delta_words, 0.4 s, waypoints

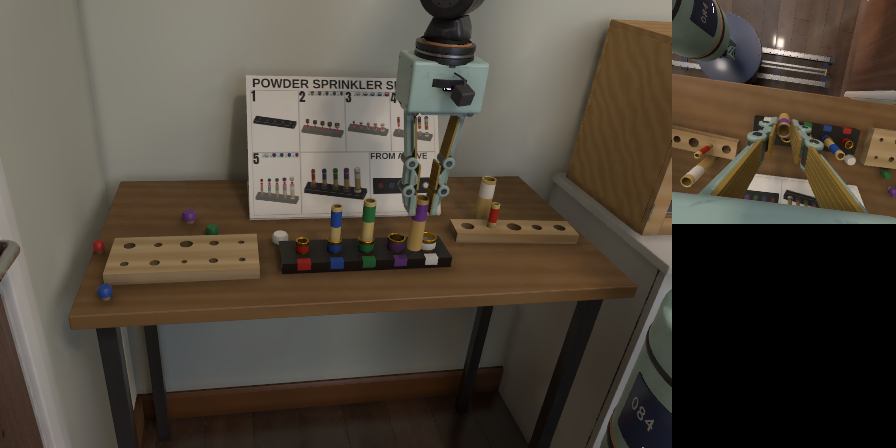R 174 414 853, 0 100 -1, -99 0 -17, 25. Base. Camera 1368, 3 48 87, 100 -6 0

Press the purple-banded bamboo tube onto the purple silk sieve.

R left 23 up 1 away 50 tipaway 0 close 24 B500500500
